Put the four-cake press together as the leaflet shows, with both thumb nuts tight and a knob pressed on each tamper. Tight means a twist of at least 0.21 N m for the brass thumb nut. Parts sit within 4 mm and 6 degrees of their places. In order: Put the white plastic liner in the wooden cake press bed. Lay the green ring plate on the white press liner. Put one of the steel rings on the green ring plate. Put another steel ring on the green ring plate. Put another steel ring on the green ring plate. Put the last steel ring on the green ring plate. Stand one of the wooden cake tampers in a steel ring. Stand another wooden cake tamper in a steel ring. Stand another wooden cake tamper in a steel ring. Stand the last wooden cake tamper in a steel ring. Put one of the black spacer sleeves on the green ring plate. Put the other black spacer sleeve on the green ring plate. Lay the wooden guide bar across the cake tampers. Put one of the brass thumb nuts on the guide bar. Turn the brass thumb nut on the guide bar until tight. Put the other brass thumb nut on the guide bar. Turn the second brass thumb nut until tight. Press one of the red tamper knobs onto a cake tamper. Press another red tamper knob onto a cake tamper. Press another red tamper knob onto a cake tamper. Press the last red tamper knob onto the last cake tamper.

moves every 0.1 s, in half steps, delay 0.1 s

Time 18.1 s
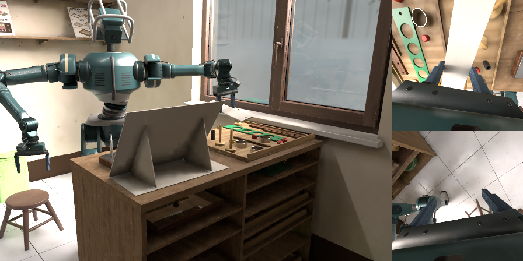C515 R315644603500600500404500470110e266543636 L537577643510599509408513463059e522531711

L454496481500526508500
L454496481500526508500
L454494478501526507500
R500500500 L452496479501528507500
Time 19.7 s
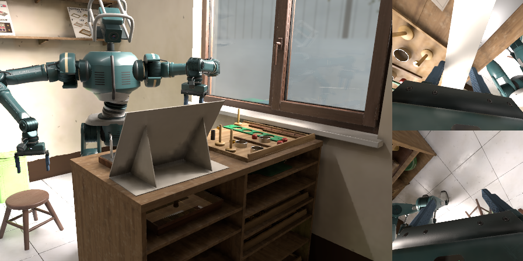C515 R316644603500600500404500470110e266544636 L497576623496600508407494537059e521527690

L446496466500520506500
L443502463500518506500
L440504458498516504500
L440504452500514503500
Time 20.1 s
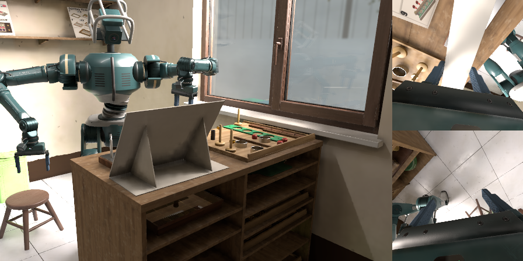C515 R316644603500600500404500470110e266544637 L484575614493599509415490551059e517526676

L442500451500514503500
L439500451500514503500
L436500451498514504500
L436500451500514506500
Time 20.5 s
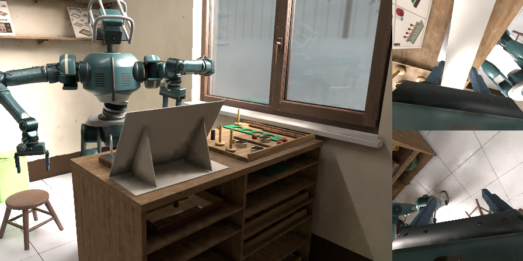C515 R316644603500600500404500470110e266544636 L471576603492599510421488560059e510525662

L437500449500514506500e456494440
L437500446500512503500
L439502448499512501500
L450508457499512501500
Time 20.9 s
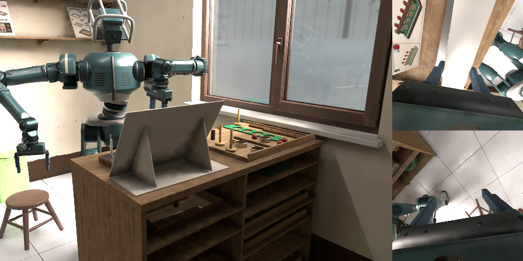C515 R316644603500600500404500470110e266544636 L457576592490599511428485568059e499525649

L462514467500508503500
L479524481500504503500
L492530491
L500528497
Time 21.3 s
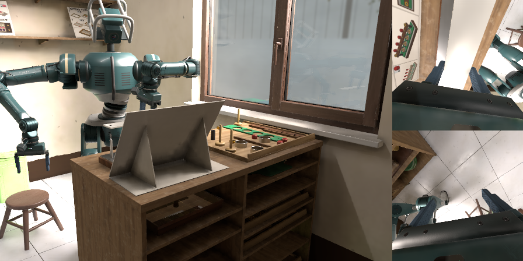C515 R316644603500600500404500470110e266544636 L450580586489599511432484571059e494527644

L503520500
L503510500
hold
hold
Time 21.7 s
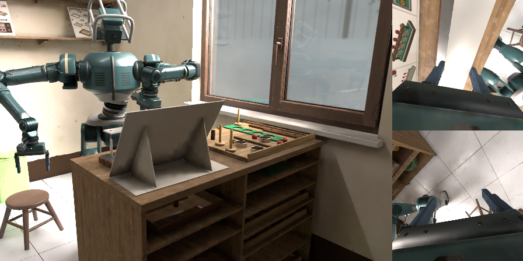C515 R316644603500600500404500470110e266544636 L451584585489599511432484571059e494529644

hold
L501500501
L501504501
L500508500
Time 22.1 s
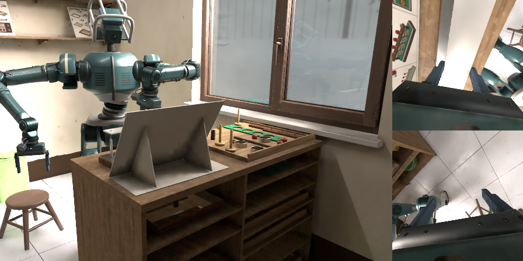C515 R316644603500600500404500470110e266544636 L451584585489599511432484571059e495529644

L499510501
L499512501
L500512500
L500512500
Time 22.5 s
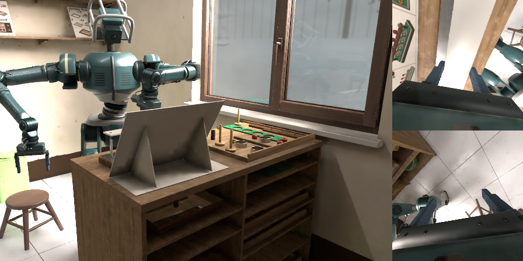C515 R316644603500600500404500470110e266544636 L451587586489599511432484571059e495530644

L500510500
L500512500
L500512500
L500510500
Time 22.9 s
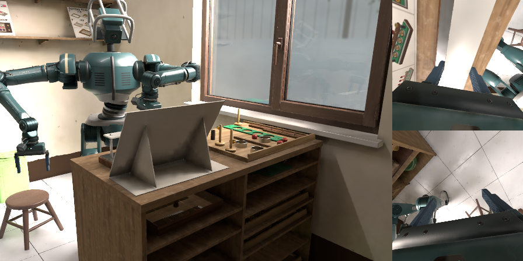C515 R316644603500600500404500470110e266544636 L451589586489599511432484571059e495531644

L500506500
hold
hold
hold
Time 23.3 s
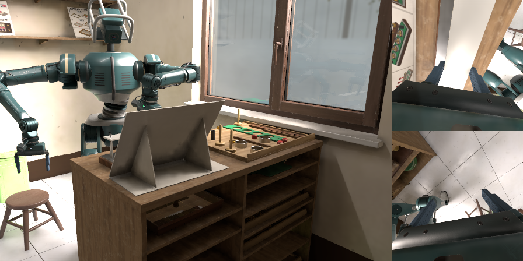C515 R316644603500600500404500470110e266544636 L451591586489599511432484571059e495532644

L499500499500502500500
hold
L500502497
L501504499
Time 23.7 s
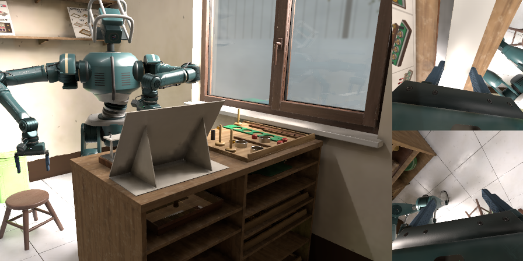C515 R316644603500600500404500470110e266544636 L451591585489599511432484572059e494532644

L500506500
L500506500
L500506500
L501506501
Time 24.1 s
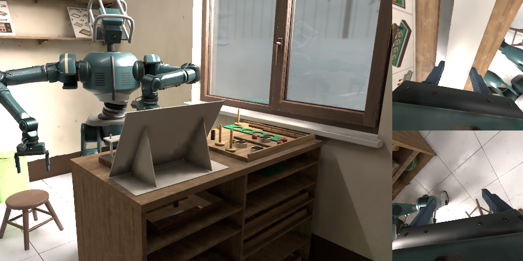C515 R316644603500600500404500470110e266544636 L451592585489599511432484572059e494533644

hold
hold
hold
L500504497
